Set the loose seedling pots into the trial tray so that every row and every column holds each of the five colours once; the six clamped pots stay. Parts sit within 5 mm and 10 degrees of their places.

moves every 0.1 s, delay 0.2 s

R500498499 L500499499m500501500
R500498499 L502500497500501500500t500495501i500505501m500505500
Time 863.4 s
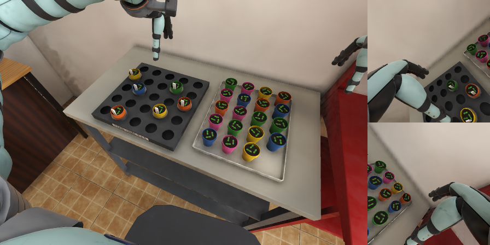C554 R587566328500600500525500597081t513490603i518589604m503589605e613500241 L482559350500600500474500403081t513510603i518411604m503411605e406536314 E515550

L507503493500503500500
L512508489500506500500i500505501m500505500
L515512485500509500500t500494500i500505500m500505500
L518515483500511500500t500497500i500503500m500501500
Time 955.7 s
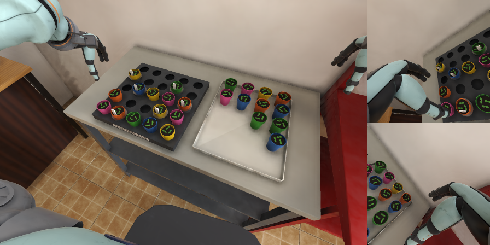C554 R587567329500600500525500597081t513490603i518589604m503589605e613501242 L438573347500600500500500400068t513501605i518420606m503420606e376540284 E515550

E579503
E607504
E622505
E621505
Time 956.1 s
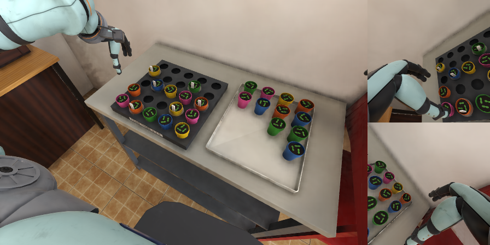C554 R607566307500600500546500589081t513490603i518589604m503589605e613500216 L466572358500600500478500402068t513501605i518420606m503420606e391540310 E528551

E603504
E571503
hold
hold
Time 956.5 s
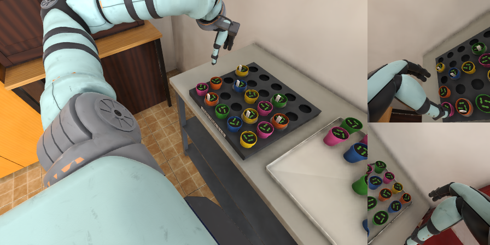C554 R630567245500600500583500555081t513490603i518589604m503589605e592500162 L532573357500600500434500425068t513501605i518420606m503420606e443540352 E557552

hold
hold
hold
hold
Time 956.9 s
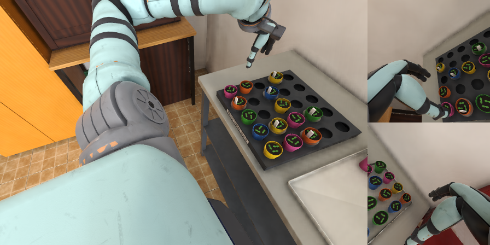C553 R631567233500600500588500548081t513490603i518589604m503589605e586501154 L543573354500600500427500431068t513501605i518420606m503420606e454540356 E562552

hold
E494500
E475499
E446497
E414495
E386494
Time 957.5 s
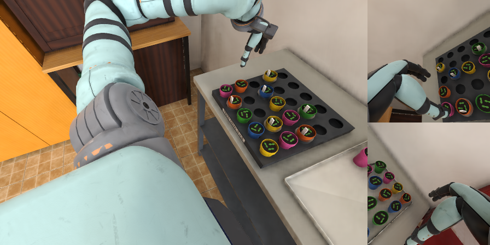C554 R630567246500600500583500556081t513490603i518589604m503589605e593500163 L531573358500600500434500425068t513501605i518420606m503420606e442540352 E556552

E364493
E351493
E348493
E354493
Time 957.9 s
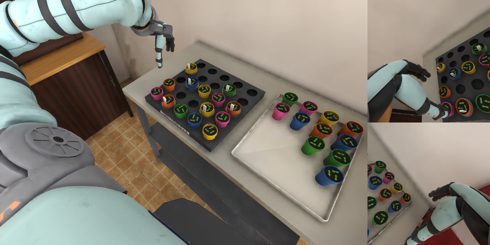C554 R602567313500600500541500591081t513490603i518589604m503589605e614501223 L458573355500600500484500401068t513501605i518420606m503420606e386540303 E525550

E370493
E394494
E426496
hold
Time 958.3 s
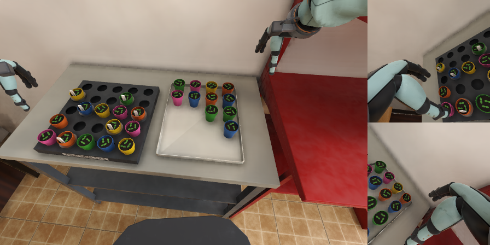C552 R537567356500600500483500598081t513490603i518589604m503589605e597501288 L394573311500600500542500409068t513501605i518420606m503420606e364541227 E490548

hold
hold
hold
hold
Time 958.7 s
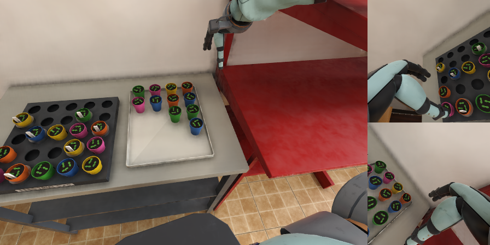C552 R519567360500600500469500595081t513490603i518589604m503589605e588501302 L384573295500600500555500416068t513501605i518420606m503420606e365541208 E482548

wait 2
B500501500
B501506499
B503515497
B505525495
L494501498500500499500 B506534493
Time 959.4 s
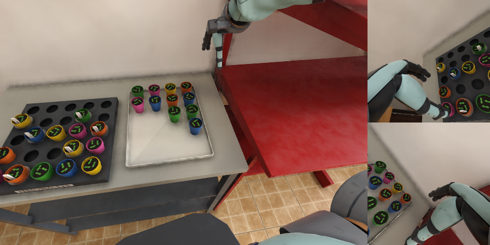C552 R518568360500600500469500595081t513490603i518589604m503589605e585501301 L383573295499600500555501416068t513501605i518420606m503420606e363541208 E482548

B508542492
B510549491
B511554490
B511560489
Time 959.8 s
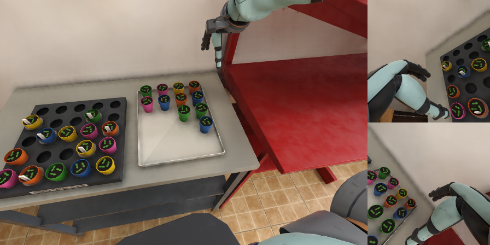C552 R518567360500600500469500595081t513490603i518589604m503589605e584501301 L383573295500600500555500416068t513501605i518420606m503420606e362541208 E482548

B512563488
B513564487
B513566487
B512565488
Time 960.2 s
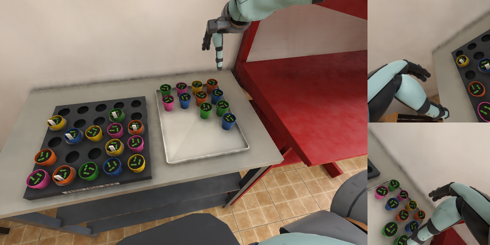C552 R518567360500600500469500595081t513490603i518589604m503589605e584501301 L384573295500600500555500416068t513501605i518420606m503420606e361541209 E482548

B512562488
L502498499 B511558489
B510553490
B509547491
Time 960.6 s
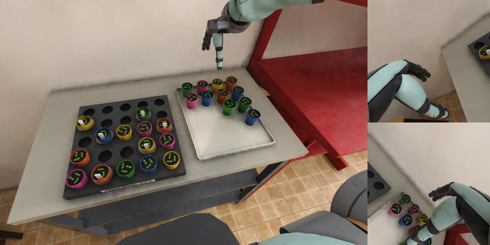C552 R519567360500600500469500595081t513490603i518589604m503589605e586501301 L384574295500600500555500416068t513501605i518420606m503420606e363541209 E482548

B508540492
B506532494
B504523496
B503513497
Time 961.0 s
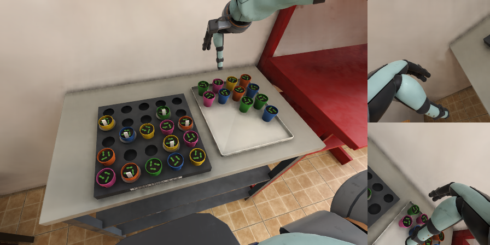C552 R519567360500600500469500595081t513490603i518589604m503589605e588502301 L385574296500600500555500416068t513501605i518420606m503420606e365541209 E482548

hold
hold
hold
hold
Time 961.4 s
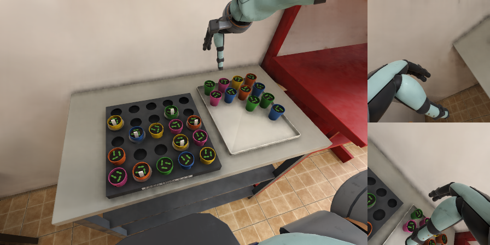C552 R519567360500600500469500595081t513490603i518589604m503589605e590502302 L385574296500600500555500416068t513501605i518420606m503420606e367541209 E482548

hold
hold
hold
hold
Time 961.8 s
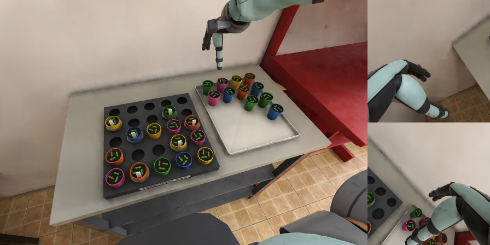C552 R518567360500600500469500595081t513490603i518589604m503589605e588501302 L384573295500600500555500416068t513501605i518420606m503420606e365541209 E482548

hold
R505503503500497500500t500503501i500497501m500496500e504508504
R507508508500494500500t500505501i500495501m500495500
R509513511500492500500m500495500e508517507
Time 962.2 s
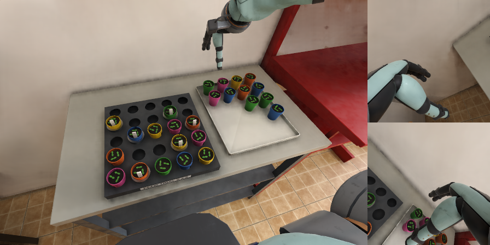C552 R519568361500600500468500595081t513490603i518589604m503589605e589503302 L384573295500600500555500416068t513501605i518420606m503420606e365541209 E482548

R511516514500490500500t500505500i500495500m500495500
R514520517500487501500t500505500i500495500m500495500
R515523519501485501500t500506501i500497501m500498500
R516528519501484500500t500519501i500489501m500494500
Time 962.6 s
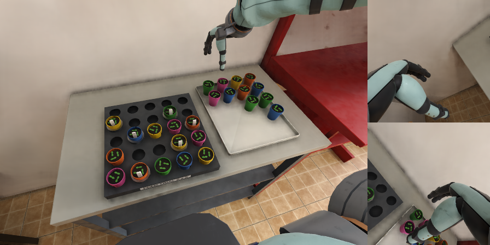C552 R523575367501600499455501589074t513496604i518582605m503583605e592511305 L384574295500600500555500416068t513501605i518420606m503420606e365541209 E482548

R515532518500483500500t500504500i500497500m500498500
R514535517500482501500t500512500i500492500m500495500
R512535516501482500500t500491499i500506499m500501500
R511535514501483500500i500505499
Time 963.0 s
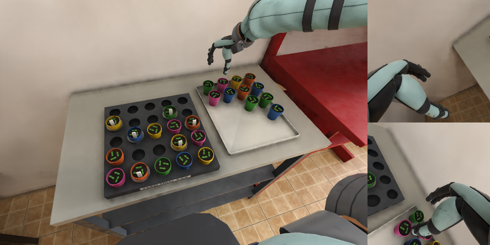C552 R529588375500600499434501575057t513507605i518575606m503578605e594522310 L384573295500600500555500416068t513501605i518420606m503420606e365541209 E482548

R508534511501484500500
R506532507501486500500
R503531504501489500500m500501500
R501529502501493500500
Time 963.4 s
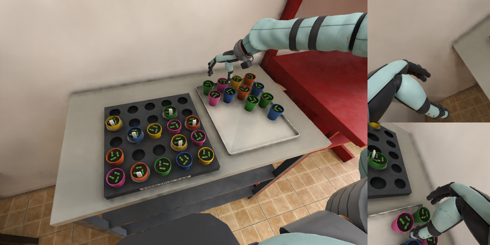C552 R533604381500600499417501556066t513500605i518579605m503579605e593536315 L384573295500600500555500416068t513501605i518420606m503420606e365541208 E482548

R501526500e494517506
R500522499
R499519499
R499514499
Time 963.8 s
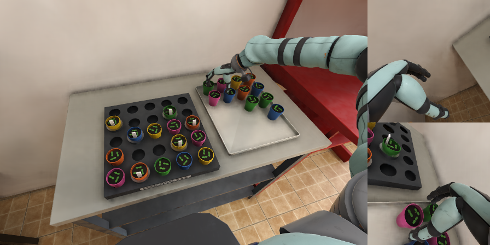C552 R533617382500600500413500548068t513499605i518579605m503580605e591544317 L384573295500600500555500416068t513501605i518420606m503420606e365541208 E482548

R501512499
R500508499
R500505499
R500502499
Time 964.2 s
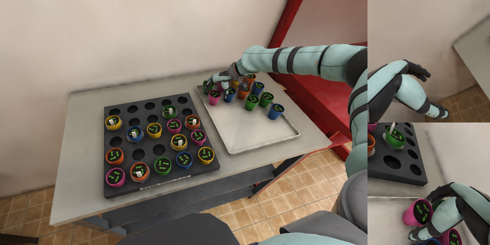C552 R533624382500600500413500549068t513499605i518579605m503580605e590548318 L384573295500600500555500416068t513501605i518420606m503420606e365541208 E482548

hold
hold
hold
hold
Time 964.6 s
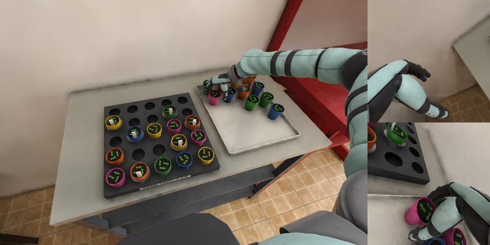C552 R533626382500600500413500549068t513499605i518579605m503580605e590549318 L384573295500600500555500416068t513501605i518420606m503420606e365541208 E482548

hold
R501497498
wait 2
R500498499
hold
Rt500503500i500496500m500497500
R499498499t500505500i500494500m500495500
R498498499i500494500m500495500
R498498499t500505500i500494500m500495500
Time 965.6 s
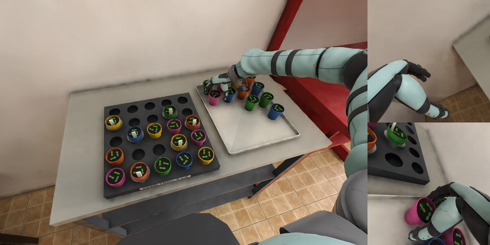C552 R533625382500600500413500549065t513501605i518577605m503578605e590548318 L384573295500600500555500416068t513501605i518420606m503420606e365541208 E482548

Rt500505500i500494500m500495500
Ri500494500m500495500
Rt500504500i500495500m500495500
Rt500504500i500495500m500495500
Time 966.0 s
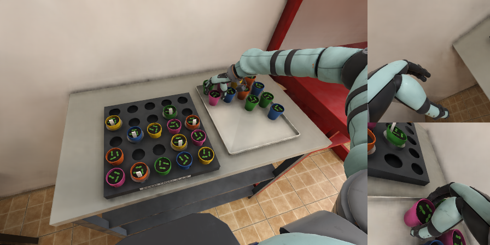C552 R532625382500600500413500549052t513507605i518570605m503572605e589548318 L384573295500600500555500416068t513501605i518420606m503420606e365541208 E482548

Rt500499500i500500501m500495500
Rt500499500m500495500
Rm500495500
Rt500505500i500497499m500500499
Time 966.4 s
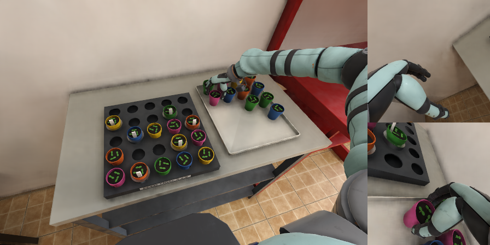C552 R532625382500600500413500549047t513507605i518568606m504565605e589548318 L384573295500600500555500416068t513501605i518420606m503420606e365541208 E482548

Rt500511499i500493498m500499499
Rt501517498i500491498m500498499
Rm500496499
Ri499490499m500494499
hold
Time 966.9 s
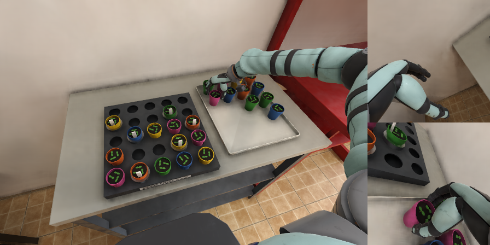C552 R532625382500600500413500549044t513510604i518566605m503566605e589548318 L384573295500600500555500416068t513501605i518420606m503420606e365541208 E482548

hold
R501492498
R501484498
R500478498e501486499
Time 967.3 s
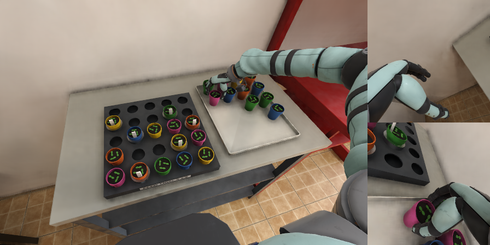C552 R532625382500600500413500549044t513510604i517566605m503565605e590548318 L384573295500600500555500416068t513501605i518420606m503420606e365541208 E482548

R499473498
R497467498
R494463496
R483464492
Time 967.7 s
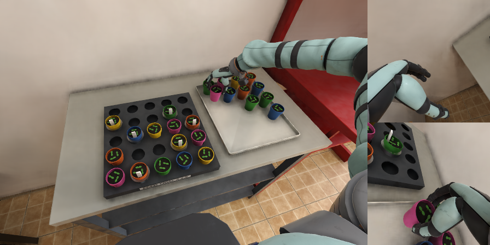C552 R532614382500600500413500549044t513509604i517566605m503565605e591540316 L384573295500600500555500416068t513501605i518420606m503420606e365540208 E482548

R471469487e489478502
R461479483
R456489481
R455496480e474485509
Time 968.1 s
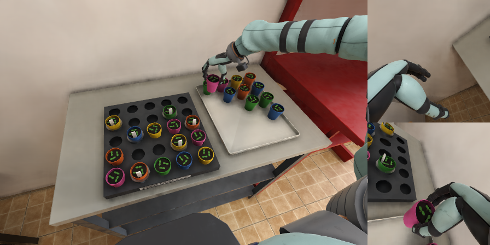C552 R522601378500600500413500549043t513509604i517566605m503565605e588531317 L384573295500600500555500416068t513501605i518420606m503420606e365541208 E482548

R455498480
R454498480
R454497479
R455498479t500515499i500490499
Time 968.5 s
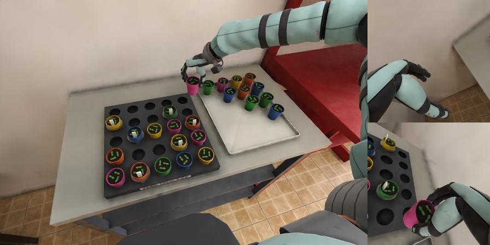C552 R502600369501600500413501549043t513509604i517566605m503565605e575524321 L384573295500600500555500416068t513501605i518420606m503420606e366541208 E482548

R456499480500500501500e459486504
R458499480
R460498480
R462499482
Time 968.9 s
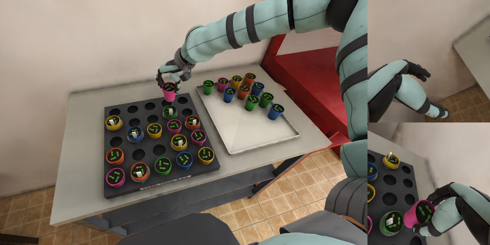C552 R481600361500600500413500549043t513509605i518566605m503565605e557518322 L384574295500600500555500416068t513501605i518420606m503420606e366541208 E482548

R464500484
R468503485
R472508486e466501495
R477514489
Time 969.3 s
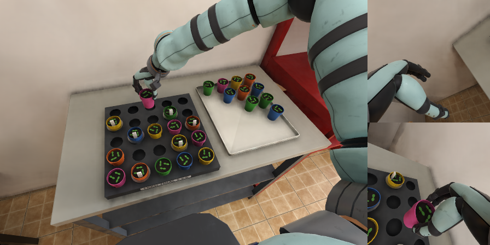C552 R464601353500600500413500549043t512509605i518566605m503565605e542517321 L384574295500600500555500416068t513501605i518420606m503420606e366541209 E482548

R483518491e477513500
R490520494e488519504
R495522496e495524507
R499521498e499525509
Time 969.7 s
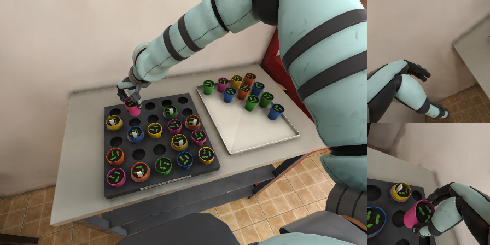C552 R455608349500600500413500549043t512509605i518566605m503565605e532521320 L384574295500600500555500416068t513501605i518420606m503420606e366541209 E482548

R501517500
R502517499
R502515498
R501512499
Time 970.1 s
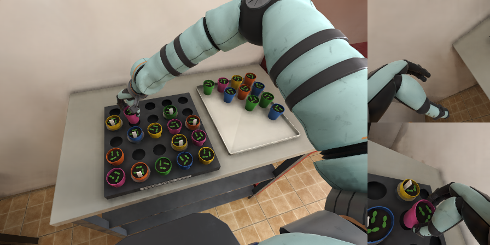C552 R453617348500600500413500549043t512509605i518566605m503565605e531529323 L384573295500600500555500416068t513501605i518420606m503420606e366541208 E482548

R501510500
R501507500
R501505499
hold
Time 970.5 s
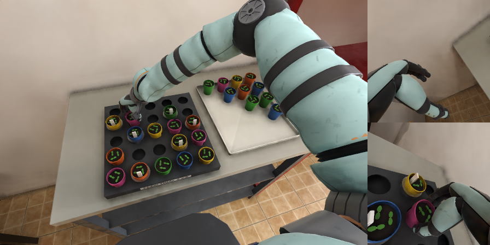C552 R453623348500600500413500549043t512509605i518566605m503565605e531534324 L384573295500600500555500416068t513501605i518420606m503420606e366541208 E482548

hold
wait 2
R502499499
R503499499
hold
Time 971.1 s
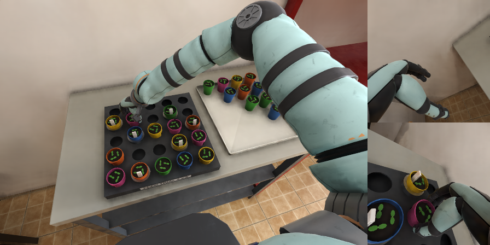C552 R453624348500600500413500549043t512509605i518566605m503565605e531535324 L384573295500600500555500416068t513501605i518420606m503420606e366541208 E482548

hold
hold
Rt500507500i500495500m500498500
Rt500499500i500499500m500499500
Ri500501500m500501500
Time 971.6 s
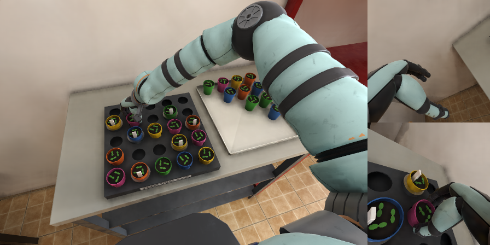C552 R454624348500600500413500549043t512509605i518566605m503565605e531535324 L384573295500600500555500416068t513501605i518420606m503420606e366541208 E482548

Rt500499500i500502500m500502500
Rt500499500i500502500m500503500
Rt500498500i500503500m500503500
Rt500493500i500509500m500509500
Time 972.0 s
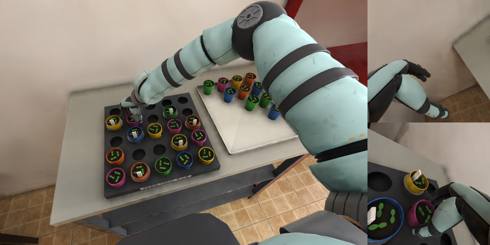C552 R454624348500600500413500549048t512507605i518568606m503567605e531535324 L384573295500600500555500416068t513501605i518420606m503420606e366541208 E482548

Rt500491500i500511500m500511500
Rt500494500
Rm500505500
hold
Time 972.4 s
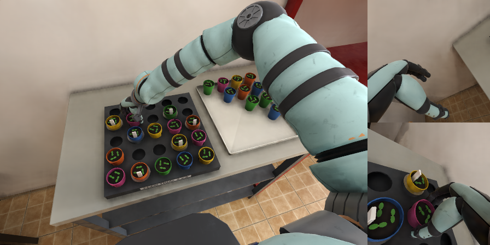C552 R454624348500600500413500549064t512500605i518577606m503576605e531535324 L384573295500600500555500416068t513501605i518420606m503420606e366541208 E482548

hold
R502493498
R502485498
R502479499
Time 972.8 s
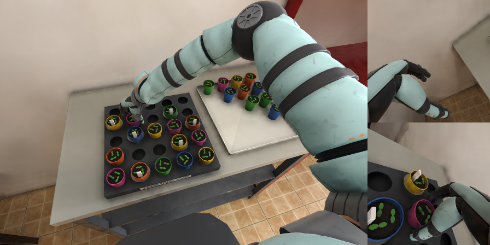C552 R454623348500600500413500549068t512499605i518579606m503579605e531534324 L384573295500600500555500416068t513501605i518420606m503420606e366541208 E482548

R503476499
R507471501
R514469504
R526474508
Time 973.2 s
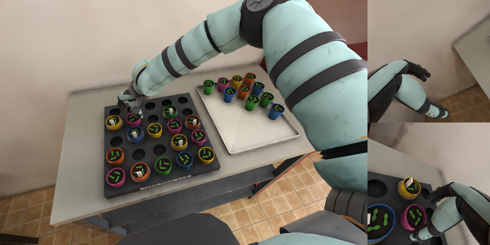C552 R455613349500600500413500549068t512499605i518579606m503579605e534525322 L384573295500600500555500416068t513501605i518420606m503420606e366541208 E482548

R537481513
R543489516e537495502
R546495517
R548498517
